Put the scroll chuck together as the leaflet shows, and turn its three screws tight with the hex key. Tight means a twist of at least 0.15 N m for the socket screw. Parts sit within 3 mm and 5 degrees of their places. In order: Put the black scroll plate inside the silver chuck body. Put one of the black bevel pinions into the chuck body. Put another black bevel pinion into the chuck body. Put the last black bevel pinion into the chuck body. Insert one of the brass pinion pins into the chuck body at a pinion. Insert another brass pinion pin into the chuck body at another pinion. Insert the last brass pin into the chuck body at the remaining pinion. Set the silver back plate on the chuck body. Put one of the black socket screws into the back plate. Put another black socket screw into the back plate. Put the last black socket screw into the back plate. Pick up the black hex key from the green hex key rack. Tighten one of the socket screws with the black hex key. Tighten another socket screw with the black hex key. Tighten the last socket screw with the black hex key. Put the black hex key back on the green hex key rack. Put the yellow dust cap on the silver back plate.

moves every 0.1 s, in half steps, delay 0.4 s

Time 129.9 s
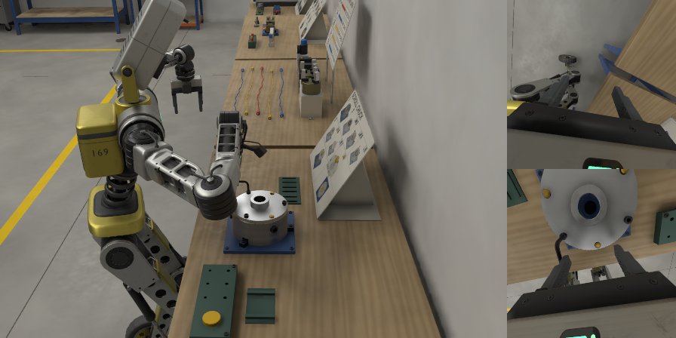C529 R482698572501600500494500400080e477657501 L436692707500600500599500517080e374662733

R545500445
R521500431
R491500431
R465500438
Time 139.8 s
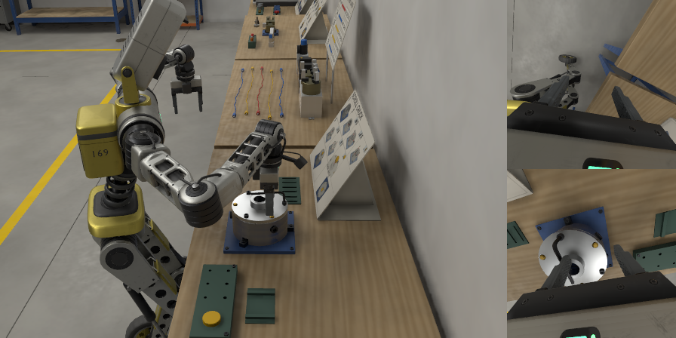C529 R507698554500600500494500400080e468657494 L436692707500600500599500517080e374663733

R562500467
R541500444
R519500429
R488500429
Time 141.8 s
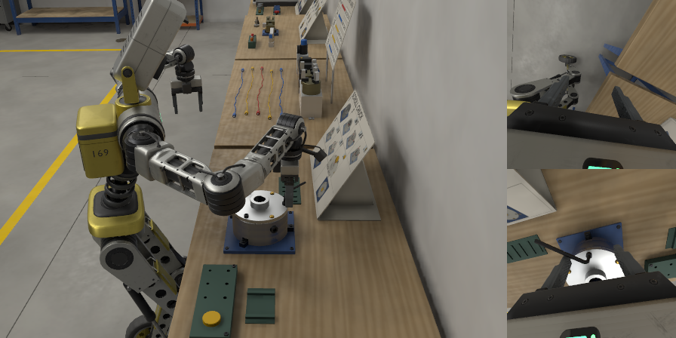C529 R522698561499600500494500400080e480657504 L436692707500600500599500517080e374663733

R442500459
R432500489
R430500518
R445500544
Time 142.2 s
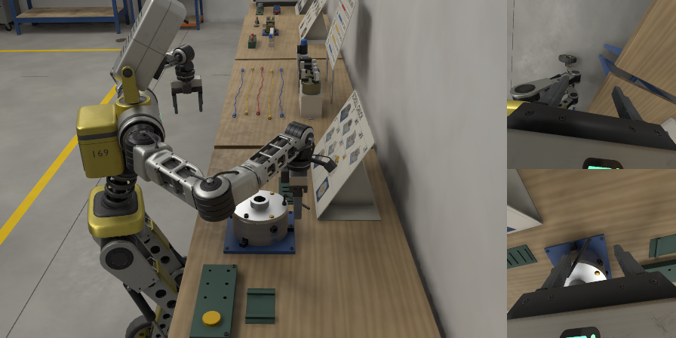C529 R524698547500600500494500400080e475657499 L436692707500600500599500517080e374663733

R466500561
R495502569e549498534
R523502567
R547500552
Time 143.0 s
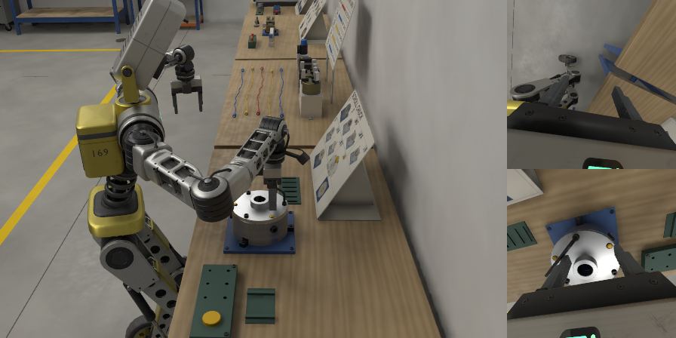C529 R511698561500600500494500400080e474657498 L436692707500600500599500517080e374662733

R523500430
R490500429
R463500438
R442500461
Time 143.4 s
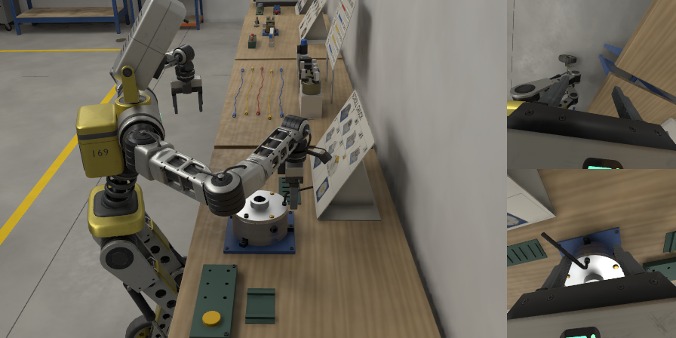C529 R525698559499600500494500400080e480657505 L436692707500600500599500517080e374662733

R431500485
R433502515
R441502540
R466500561e526494515
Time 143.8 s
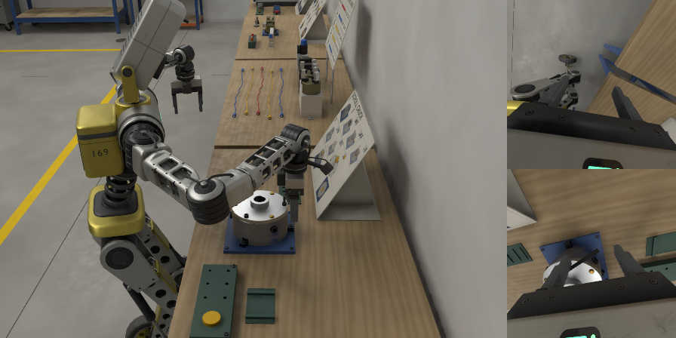C529 R521698545500600500494500400080e472657497 L436692707500600500599500517080e374662733

R492500572
R523500567
R548500554
R564500528
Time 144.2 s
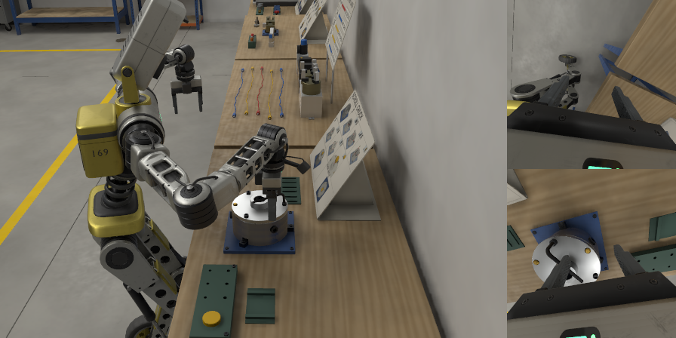C529 R508699549500600500493500400080e465657492 L436692707500600500599500517080e374662733

R569500503
R560500480
R544502466
R529500458
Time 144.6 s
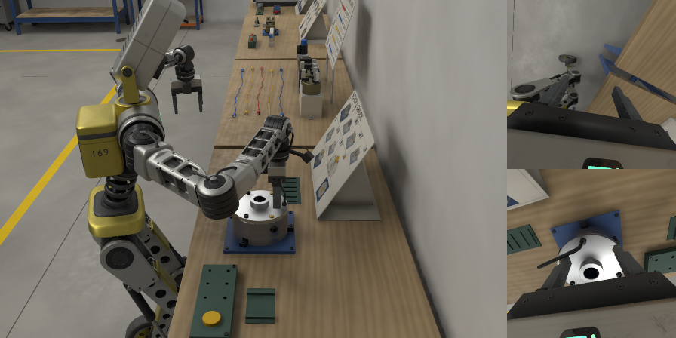C529 R514699563500600500494500400080e477657501 L436692707500600500599500517080e374662733

R517500459
R506500467
R500500474
R499502478
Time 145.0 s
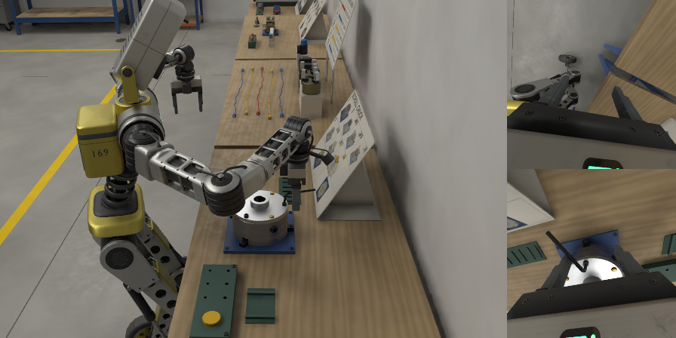C529 R526699558499600500494500400080e480657504 L436692707500600500599500517080e374662733

R499502480
hold
hold
hold
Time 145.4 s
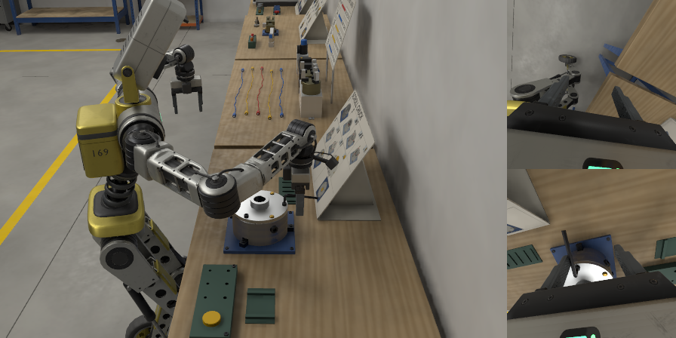C529 R527699553500600501494501400081e477657502 L436692707500600500599500517080e374663733

R495502509498502500500
R490502530504502499489
R487500550522504499500
R489498554542508496468
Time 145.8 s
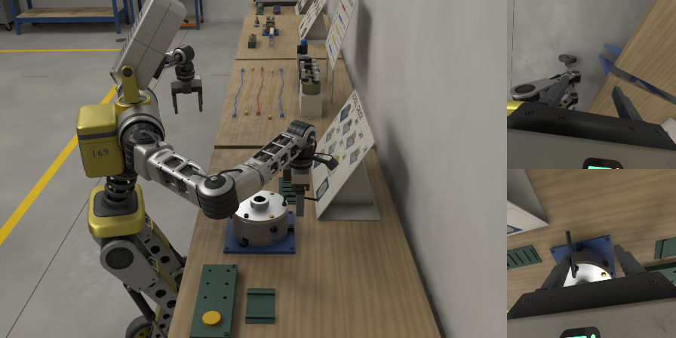C529 R527699552500600502494502400081e477657501 L436692707500600500599500517080e374663733

R491498540568512493500
R495494521588516492485
R497490508590516492500
R500490502584516493495
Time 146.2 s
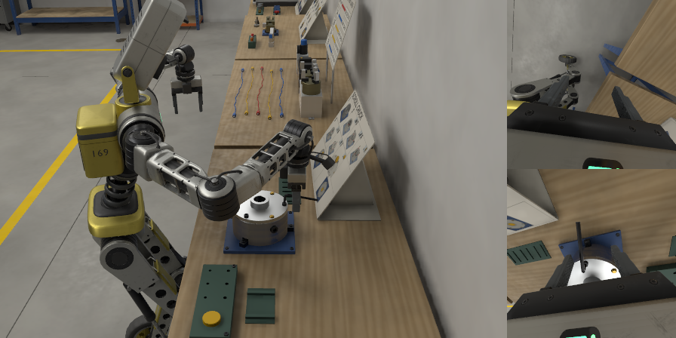C529 R525699560501599513491513401055e477658501 L436692707500600500599500517080e374662733

R504492497568514493500
R503496495546512496491
R502498498524508499500
R502500498508502499484
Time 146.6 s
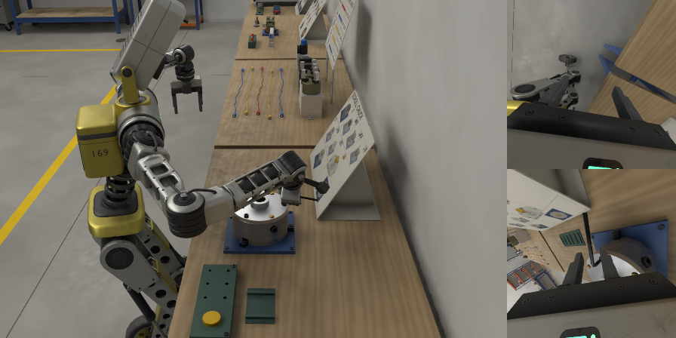C529 R524698564510573568483568429025e460660489 L436692707500600500599500517080e374663733

hold
hold
R498494500497500492500
R496488501496498484500
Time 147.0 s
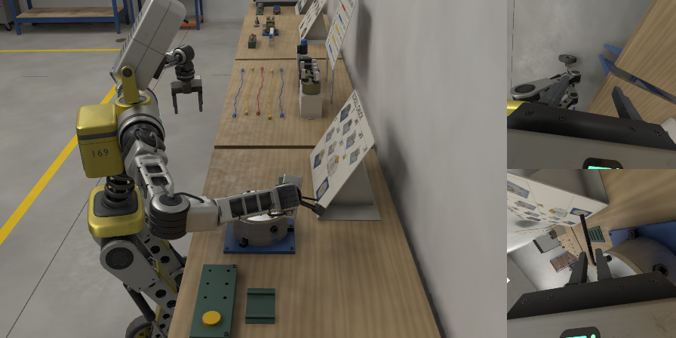C529 R524697563517550585481586453006e451659485 L436692707500600500599500517080e374663733

R496482501496496486500
R498482500499494494500
R497482492497492496500
R491484481493490495500
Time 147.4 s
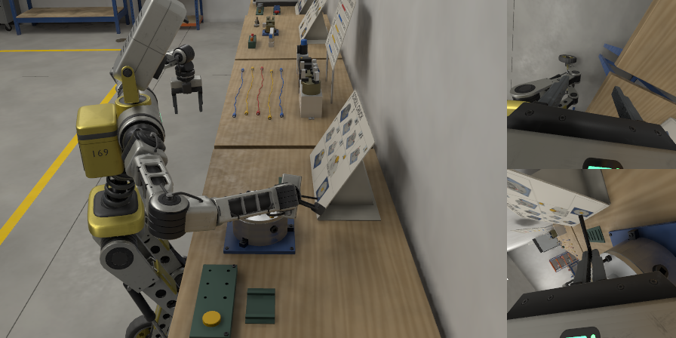C529 R524696564518550585485586452005e451658485 L436692707500600500599500517080e374663733

R483494464482482486500
R475510447471472478500
R469520436464466475500
R468524432462464473500
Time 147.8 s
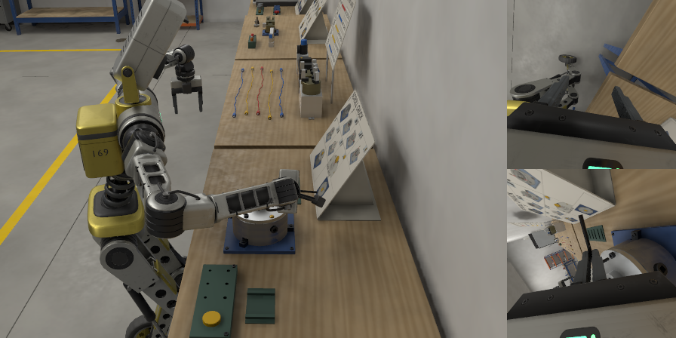C529 R523692562517551584492586449005e450657484 L436692707500600500599500517080e374663733

R470526427462464471500
R470530427462464471500e468488490
R470530427462466473500
R472528427462466473500
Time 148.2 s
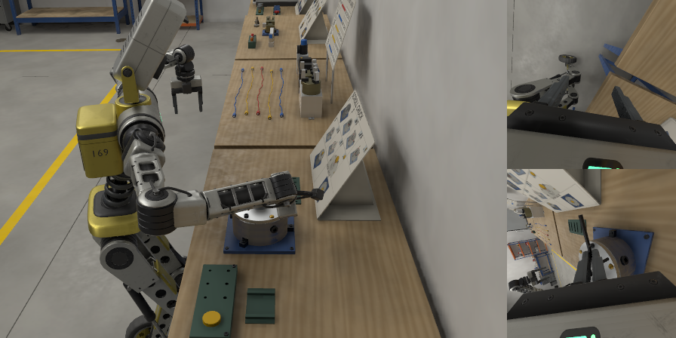C529 R518694552511564576515574435005e446655483 L436692707500600500599500517080e374662733

R470528427462464473500
R472526427462464473500
R474526427462464473500
R474526427462464473500
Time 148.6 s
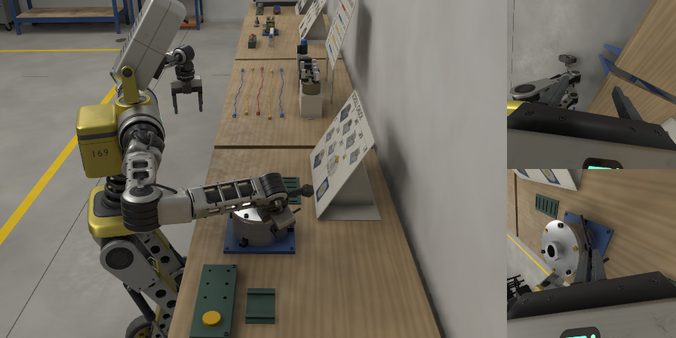C529 R512700536509581557548547426005e439651482 L436692707500600500599500517080e374663733

R474524427462464471500
R476524427464466471500e438482506
R476522427464466473500
R476522427462464473500
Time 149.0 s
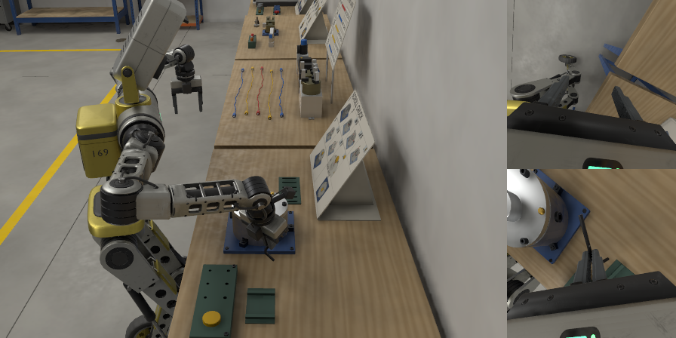C529 R505707517517593532577508437005e429646481 L436692707500600500599500517080e374663733

R476522431462464471500
R479524436464466473500
R483526450471472478500
R489528465480480485500
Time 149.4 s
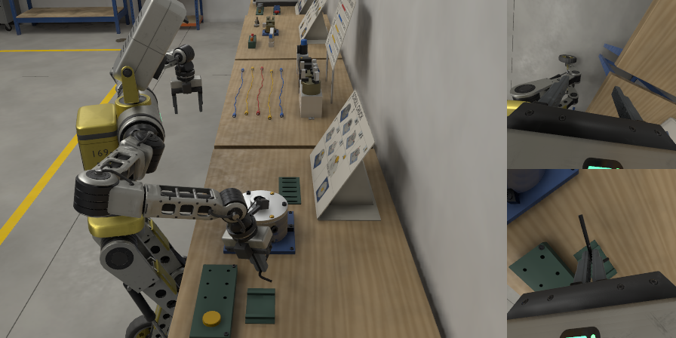C529 R500712501532594512589475462005e416642482 L436692707500600500599500517080e374663733

R493532479489490491500
R496534486
R497534494
R500530498
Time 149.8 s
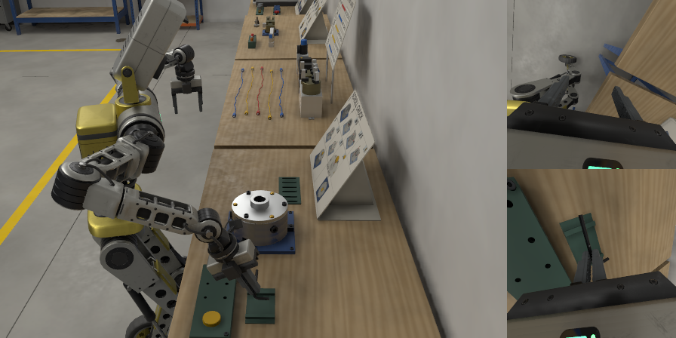C529 R496718488548588499587452493005e405639485 L436692707500600500599500517080e374663733

R500520500
hold
hold
R500500500500500500510
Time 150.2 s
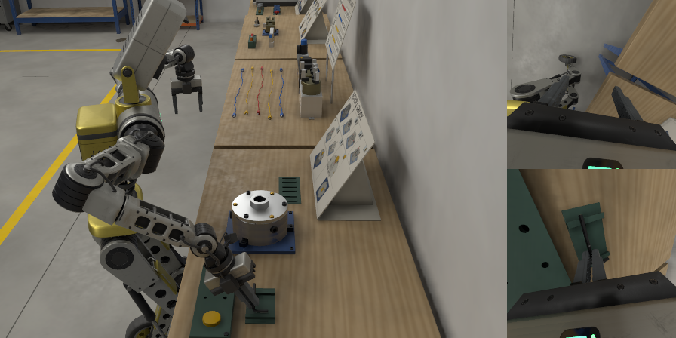C529 R495725486550587498586450497005e406639485 L436692707500600500599500517080e374663733

R500500500500500500508
hold
hold
hold
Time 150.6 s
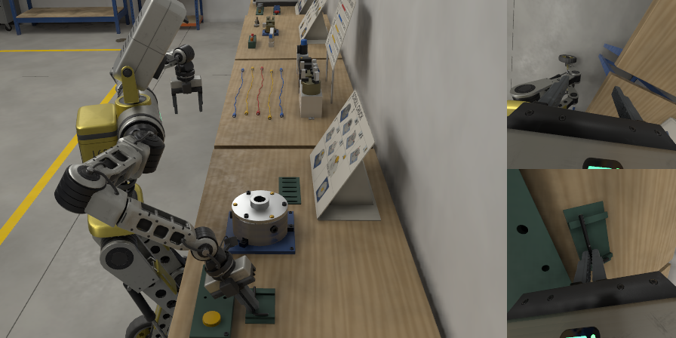C529 R495727486550587498586450496005e407640484 L436692707500600500599500517080e374663733

R496492501
R492484499e485496506
R486474500e475494509
R482466502e467488513
R484456502e470484514
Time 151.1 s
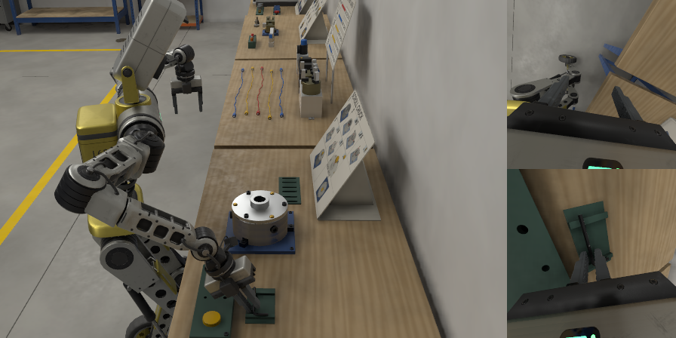C529 R495727486550587498586450496013e407640484 L436692707500600500599500517080e374663733

R488452502500500500540e472484516
R487462496502504502540e478488513
R483476490505512503531e481492511
R482488484507528507500
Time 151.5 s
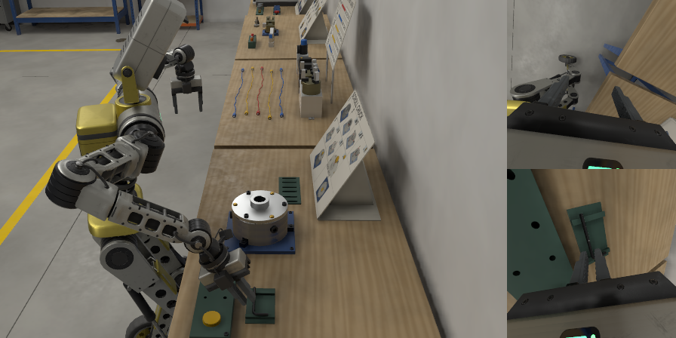C529 R492720486550586498586450496013e402638486 L436692707500600500599500517080e374662733

R480500487514548512500
R478504485516558514500
R476506483516562516500
R474506483518562516500
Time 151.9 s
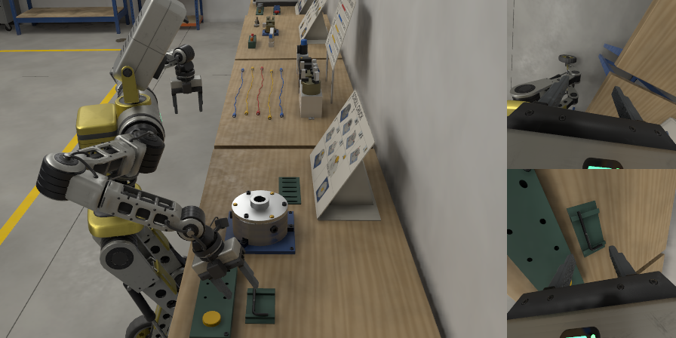C529 R488713484548587496587452489063e396635489 L436692707500600500599500517080e374662733

R472506484518562516500e512496496
R470508484518562516500
R472508484516562514500
R472506484516562516500
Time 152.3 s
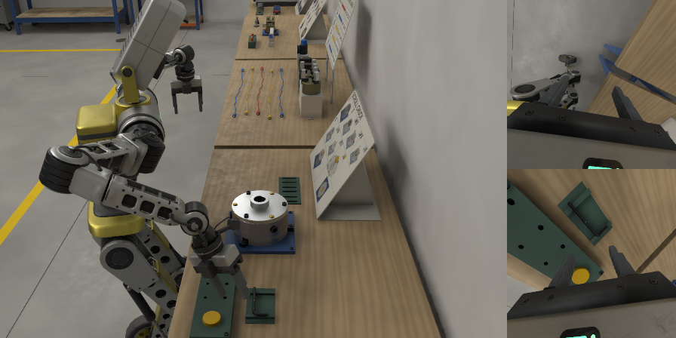C529 R483713481534593489577465447063e399631489 L436692707500600500599500517080e374662733

R470506484518560516500
R470508486518558514500
R472506488516556514500
R479504491512546513500
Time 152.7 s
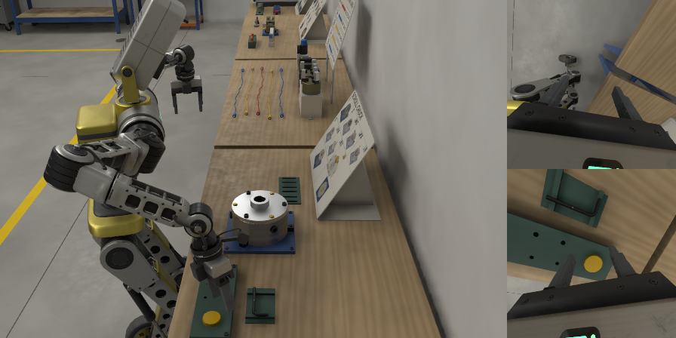C529 R477715477518598489546482413063e402630489 L436692707500600500599500517080e374662733

R485504494509532509500
R492502497505518505500
R498500498
hold
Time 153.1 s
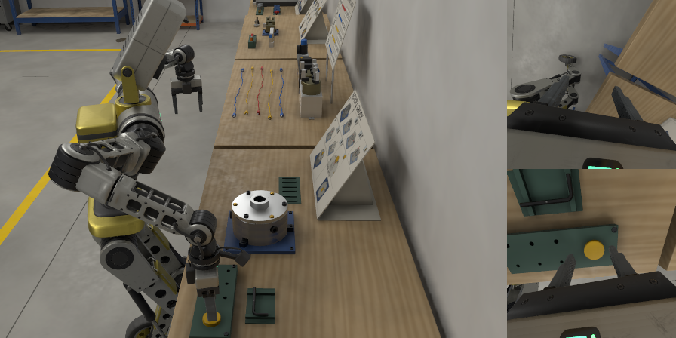C529 R471716474505600496510496401063e405629488 L436692707500600500599500517080e374662733

hold
R506514497
R511528494
R509532495
R504526499
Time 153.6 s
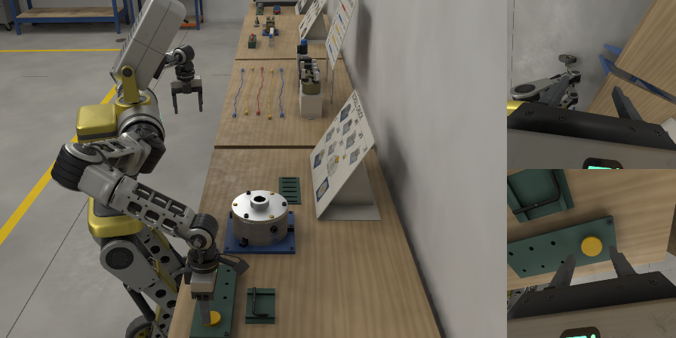C529 R469717473500600500494500400063e406629488 L436692707500600500599500517080e374662733

R500514500
R498504500
hold
R500500500
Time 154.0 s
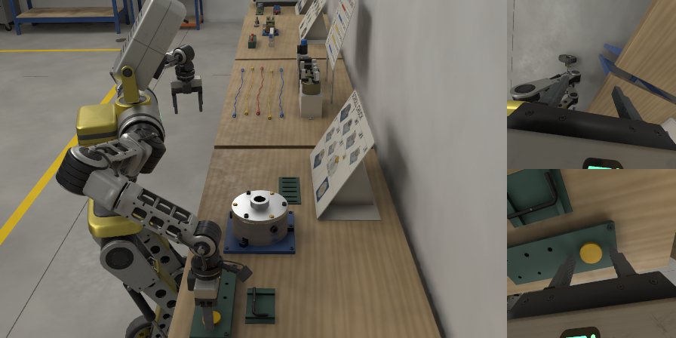C529 R471721473500600500494500400063e409631486 L436692707500600500599500517080e374662733

R500500500500500500460
R500500500500500500460
R500500500500500500460
R500500500500500500490
